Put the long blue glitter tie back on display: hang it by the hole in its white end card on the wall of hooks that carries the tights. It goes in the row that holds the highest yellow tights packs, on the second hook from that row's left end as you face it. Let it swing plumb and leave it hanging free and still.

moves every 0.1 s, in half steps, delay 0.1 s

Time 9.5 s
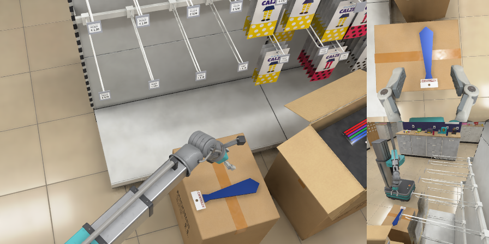C558 R559814404558580516527500404057e514775378

R500554500e503544502
R500554500e502544501
R500556500e502544501
R500554500e502544501
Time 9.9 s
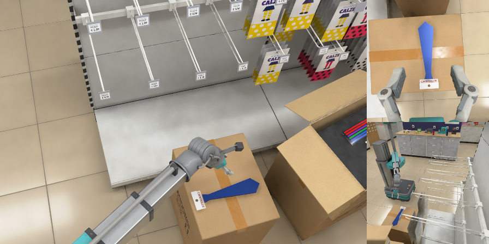C558 R559824404557581516527500404057e515785378

R500552500e500544500
R500552500e500544500
R500552500e500544500
R500554500e500544500
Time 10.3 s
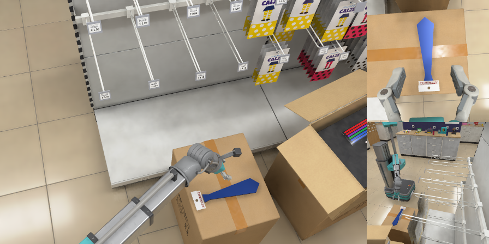C558 R559834404557581516527500404057e515795378

R500554500e500544500
R500554500e500544500
R498554499e500544500
R498554499e500544500
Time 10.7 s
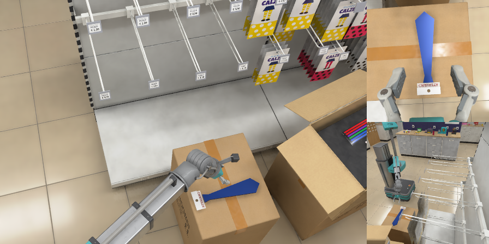C558 R559844404557581516527500404057e515805378

R500556500e502544501
R500552500e502544501
R500552500e500544500
R500554500e502544501
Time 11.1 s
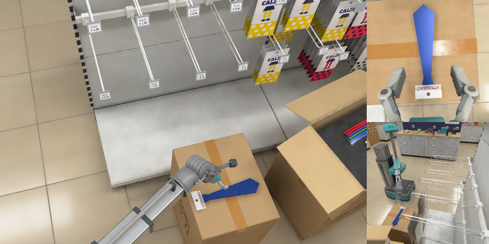C558 R559854404557581516527500404057e515815378

R500554500e502544501
R500554500e502544501
R500554500e502544501
R500552500e500544500
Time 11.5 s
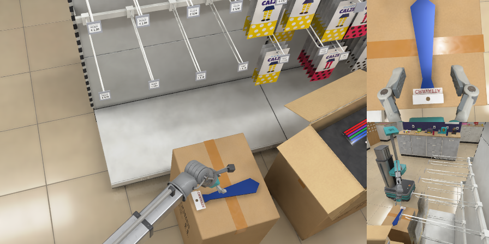C558 R559864404557581516527500404057e515825378

R500554500e502544501
R499554502e502544501
R500554500e502544501
R500554500e500544500
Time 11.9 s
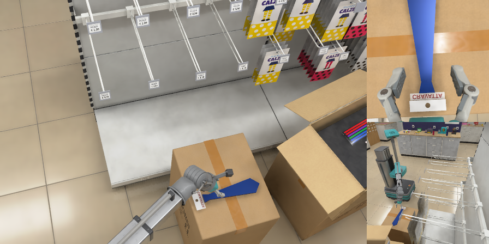C558 R559874404557581516527500404057e515835378

R500552500e500544500
R500550500e500544500
R500546500e498544499
R500540500e497542498
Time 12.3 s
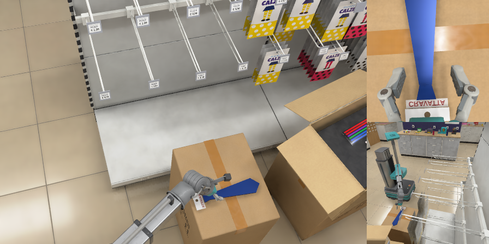C558 R559884404557581516527500404057e515845378

R500530500e498532499
R500518500e500520500
R500510500e500510500
hold
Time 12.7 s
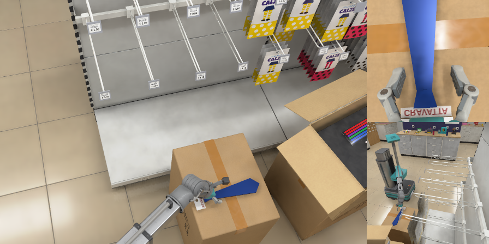C558 R559891404558580516527500404057e514852378

hold
hold
hold
R507500504
R514500508
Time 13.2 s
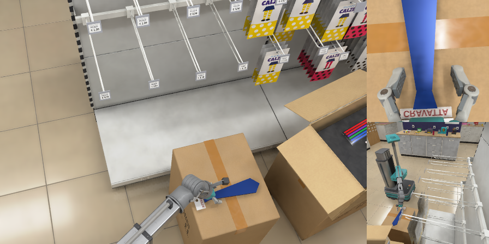C558 R559891404558580516527500404057e514852378

R521502512501498503500
R527502513500498504500
R529504514500498504500
R527506513499498506500
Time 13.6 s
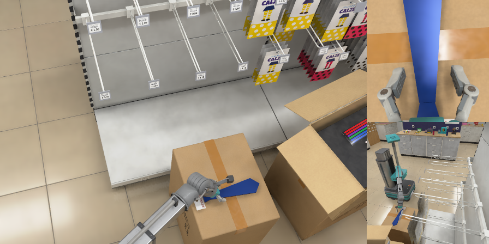C558 R564892407556581517528500404057e519852380

R528508511498498508500
R528508511497500510500
R525510509496500511500
R521510507497500514500
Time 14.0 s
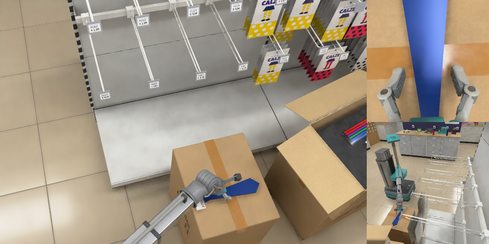C558 R570894410551585516529500404057e527852383

R514510503498500512500
R508506502498500508500
R503504502498500503500
hold
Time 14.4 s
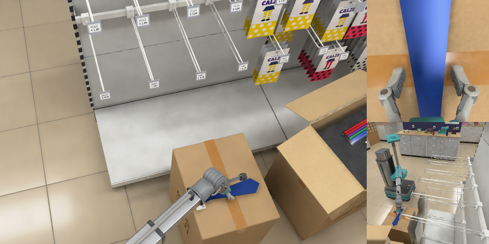C558 R573895411545588514529501404057e533852386

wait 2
R498500499500500500460
R500500500500500500460
R500498500500500500460
R501500498500500500460
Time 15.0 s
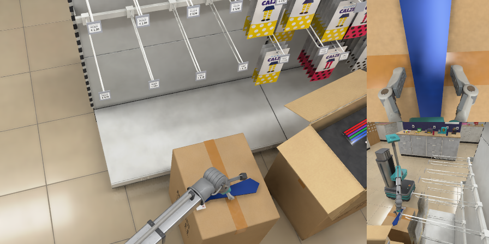C558 R573896411544589514529500404054e534852386

R501500498500500500460
R500500500500500500490
R500500500500500500490
R502500501500500500490
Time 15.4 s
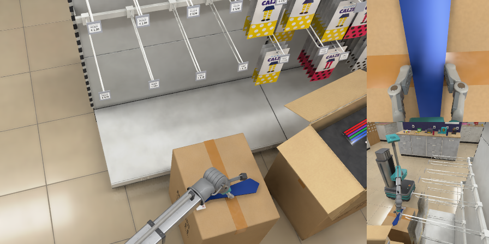C558 R573895410544588514529500404041e534852386

R502500501
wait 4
R502496501
R502482501e502482501
R500464500e500466500
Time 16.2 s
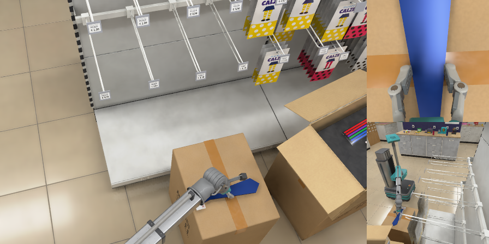C558 R573895410544589514529500404041e534851386

R500452500e498456499
R500450500e498454499
R500458500e502458501
R500472500e500472500
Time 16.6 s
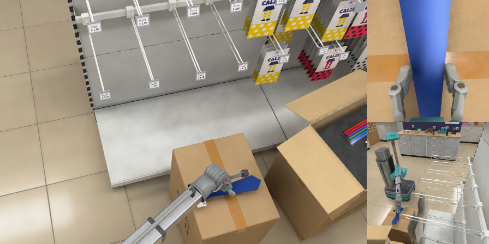C558 R573887410545588514529500404041e534844386

R500490500
hold
hold
hold
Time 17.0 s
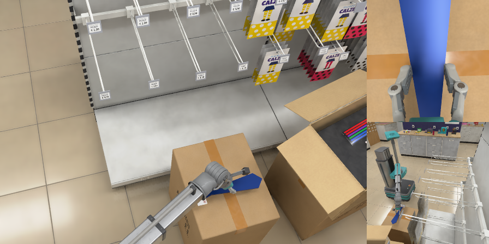C558 R573883410544589514529500404041e534840386

hold
R500496500
R500492500
R500484500e500484500
R500476500e500476500
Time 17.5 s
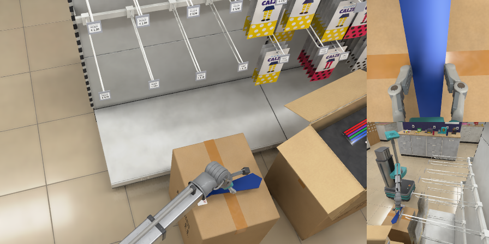C558 R573883410544588514529500404041e534839386

R500470500e500470500
R500464500e500464500
R500458500e500460500
R500452500e498456499
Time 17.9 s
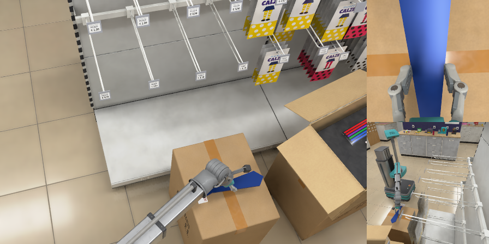C558 R573875411544589514529500404041e534831386

R500446500e497456498
R500444500e495456497
R500442500e497456498
R500442500e497456498
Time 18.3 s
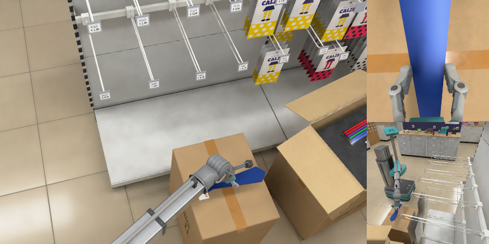C558 R573866411545588514529500404041e533823386

R500446500e498456499
R500444500e500456500
R500446500e500456500
R500446500e500456500
